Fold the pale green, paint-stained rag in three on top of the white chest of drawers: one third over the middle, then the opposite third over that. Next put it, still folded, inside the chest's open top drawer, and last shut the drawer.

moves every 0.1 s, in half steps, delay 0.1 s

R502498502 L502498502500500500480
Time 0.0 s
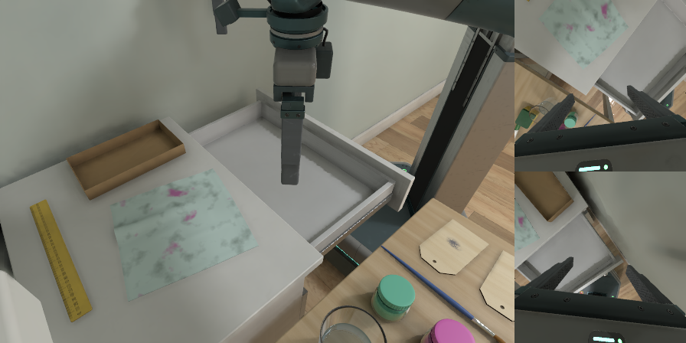C544 R481570462500600500512500599128e539532517 L512583350500600500512500599128e587516311

L483498490500492500500
L450498470500480500473
L419498451502470502500
L406498443502464502480
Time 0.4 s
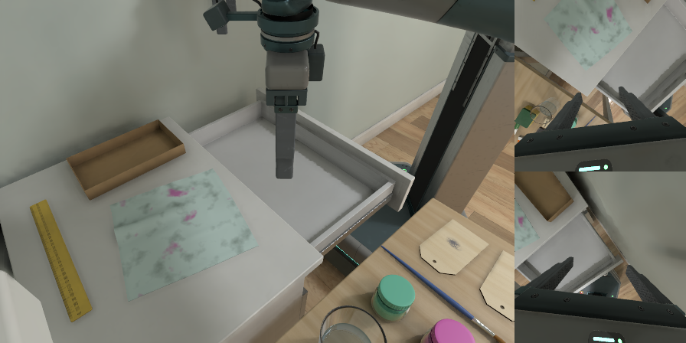C544 R481570462500600500512500599128e539532517 L507583347500600500505500600089e586516312

L402498439502462502500
L402498439500462502481
L402498439500460502500
L402498439500462502480
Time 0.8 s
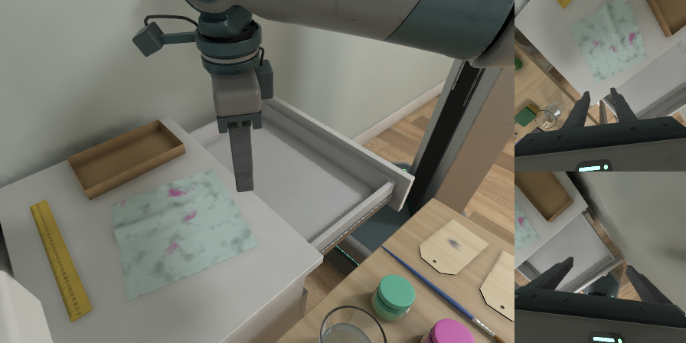C544 R481570461500600500512500599128e539532517 L491583337500600502484498599050e575519317

L400498440500460502500
L400496440500462502500
L422496453500468502500
L454496471
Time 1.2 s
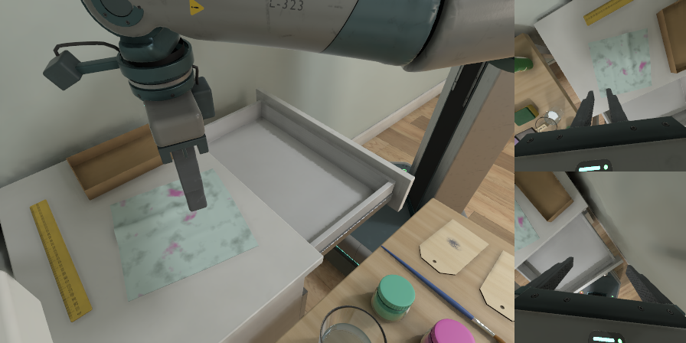C544 R481570462500600500512500599128e539532517 L474583327500600504462496593030e561520324

hold
hold
hold
hold
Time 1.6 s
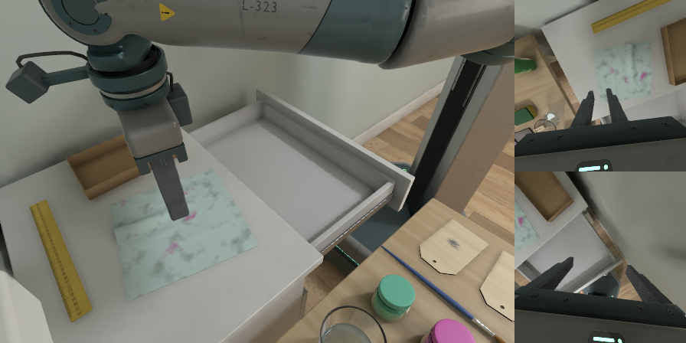C544 R481570461500600500512500599128e539532517 L470583325499600503457496590030e556519327

hold
hold
L502496504
hold
hold
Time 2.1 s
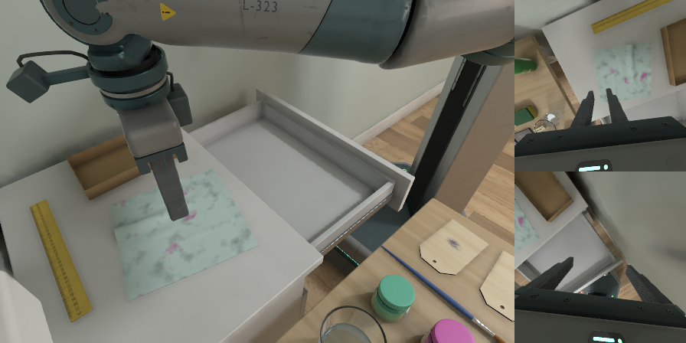C544 R481570462500600500512500599128e539532517 L470583325499600503457497590030e556519327

hold
L502496502
R502502502 L502500502
R502516502e498514498 L502514502e493518505
R502534502e498532498 L502532502e493536505
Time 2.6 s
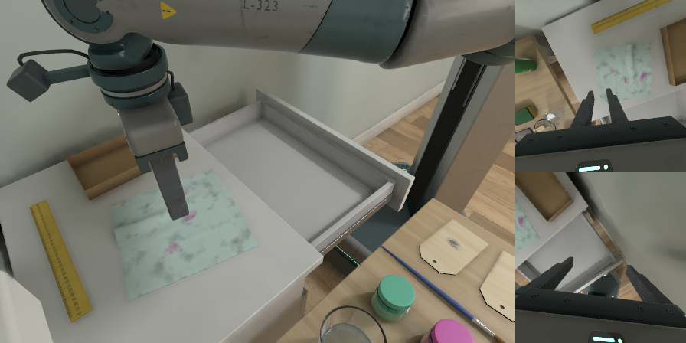C544 R481570461500600500512500599128e539532517 L470583325499600503457497590030e556519327

R502552504e500550498 L502552504e493554507
R502564502e502556498 L502562502e493560507
R502560502e500556498 L502560502e495558507
R504558501e500554498 L502558502e495556505
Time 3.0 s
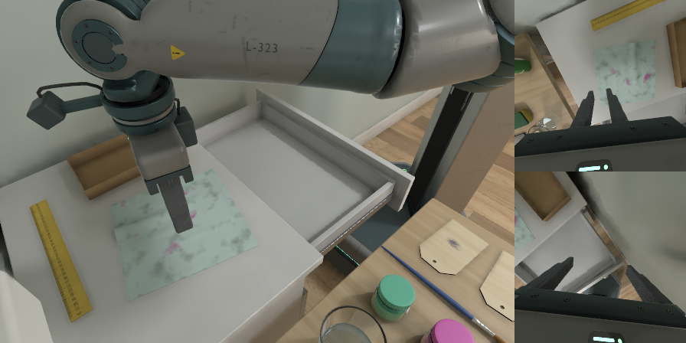C544 R481579461500600500512500599128e539539517 L470592325499600503457497590030e556526327

R502552502e498552498 L502550502e494554503
R502554502e498552496 L502552502e495556505
R502548502e496552497 L502546502e494554503
R502536502e494544497 L502536502e494548501
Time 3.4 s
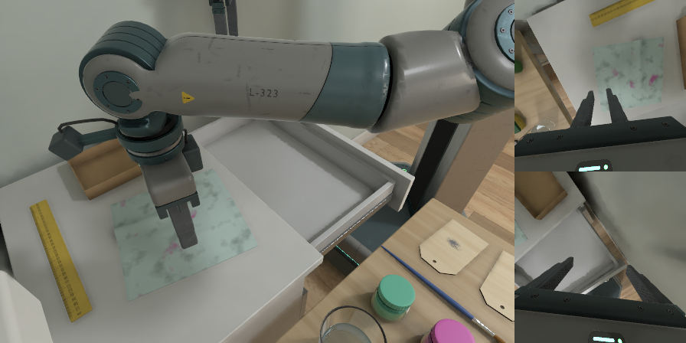C544 R481589462500600500512500599128e539548517 L470602325498600503457497590030e556536327

hold
hold
hold
hold
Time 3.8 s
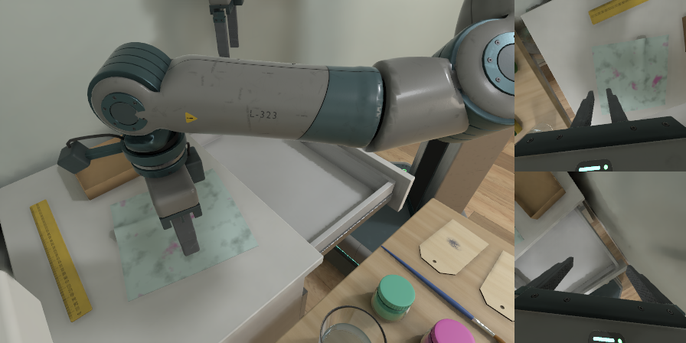C544 R481592462500600500512500599128e539554517 L470605325499600503457497590030e556542327

hold
hold
L502540500
L502578498
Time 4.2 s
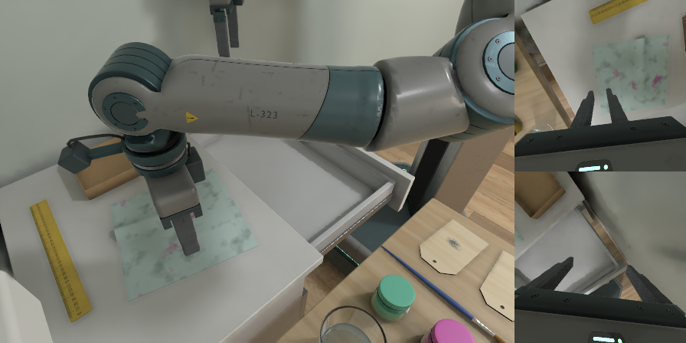C544 R481592462500600500512500599128e539554517 L470605325499600503457497590030e556542327

L504606498
L501600496
L502582498
L502562500498500500492
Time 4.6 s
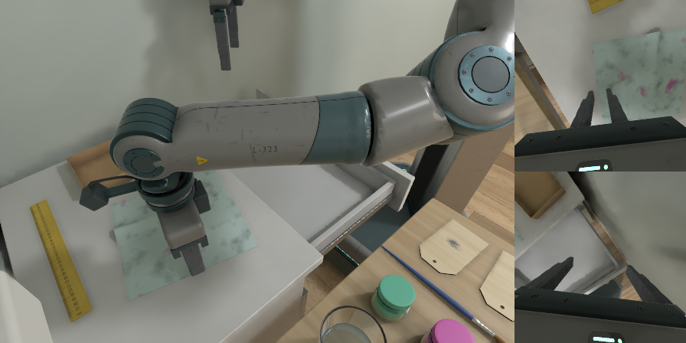C544 R481592462500600500512500599128e539554517 L469622324499600504457496590030e555546331

L502538504
L502516504498500502492
L502510504
L502510504500500500493
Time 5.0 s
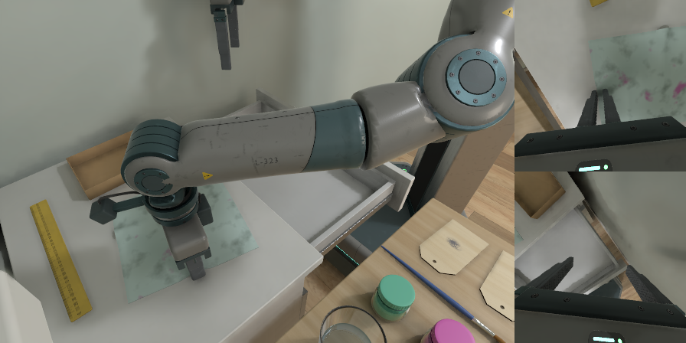C544 R481592462500600500512500599128e539554517 L469627324498600503457496590014e554548333

L503510506
L502510504500500498495
hold
hold
